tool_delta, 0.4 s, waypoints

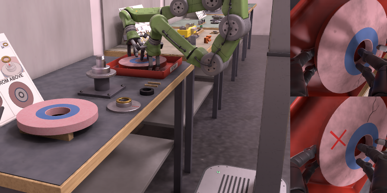R -51 394 1797, 20 85 -49, 32 -53 -79, 80, tips 19 -48 146, 18 48 147, -18 48 147, -18 -48 146. L 8 396 1645, -20 85 49, -32 -52 79, 79, tips 18 48 147, 18 -48 146, -18 -47 147, -18 48 147. Base. Camera 439, -1 33 95, 100 2 0

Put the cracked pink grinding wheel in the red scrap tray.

R501500499500500500482t499519499i500500500m500500500r500508500 L500500500500500500481i500523499m500509500r500499500
